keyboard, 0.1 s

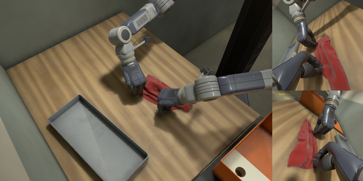R -22 738 537, 0 100 -1, 44 -1 -90, 0, tips 15 38 125, 22 51 126, 6 49 126, -13 47 122, -28 49 109. L 93 737 447, -1 100 1, 89 1 -46, 0, tips 17 -45 125, 25 -57 127, 7 -44 124, -12 -47 122, -28 -49 109. Base. Camera 1574, -4 81 58, 100 5 0

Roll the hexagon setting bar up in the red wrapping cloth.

R> r4 w1 L> r4 w1
